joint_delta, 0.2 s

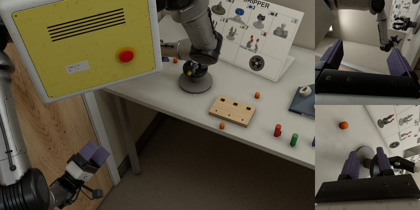R joints 17 25 -53 81 -18 -103 41, 431 -314 118, 20 -80 -56, -6 -58 81, 38. L joints -57 1 -4 92 123 -91 105, -28 69 208, 38 -84 37, 37 -23 -90, 94. Torso joints 602. Base. Camera -722 17 1100, 66 -15 -73, -31 -95 -9

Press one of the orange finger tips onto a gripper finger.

R497491576506577597579500 L500500500499500500499500 B500500500
